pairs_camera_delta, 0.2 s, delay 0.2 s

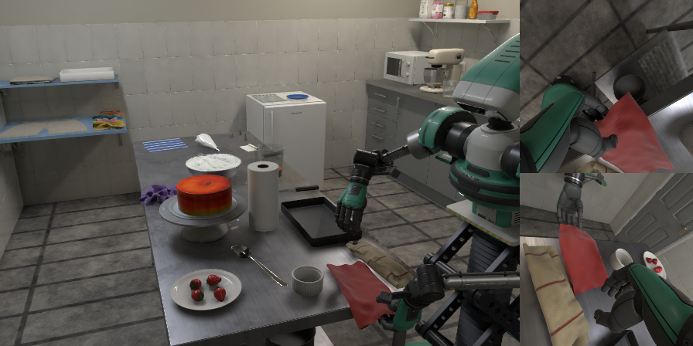R 298 171 1421, 2 94 34, -51 30 -80, 32, tips 15 23 124, 21 70 126, 4 71 125, -12 71 122, -28 73 109. L 318 355 1190, -31 3 95, -13 -99 -1, 25, tips 15 -27 124, 21 -68 125, 4 -66 125, -13 -66 122, -28 -69 109. Base. Camera 1594, -1 -94 -34

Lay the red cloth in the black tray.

R: grip=+1 thumb thumb_x=+0 thumb_y=+0 thumb_z=+0 index index_x=+0 index_y=+0 index_z=+0 middle middle_x=+0 middle_y=+0 middle_z=+0 ring ring_x=+0 ring_y=+0 ring_z=+0 little little_x=+0 little_y=+0 little_z=+0 | L: position x=+0 y=+0 z=-1 grip=-13 thumb thumb_x=+0 thumb_y=-6 thumb_z=+0 index index_x=+0 index_y=+6 index_z=+0 middle middle_x=+0 middle_y=+8 middle_z=+0 ring ring_x=+0 ring_y=+9 ring_z=+0 little little_x=+0 little_y=+9 little_z=+0 | base forward=+0 left=+0 turn_left=+0.0
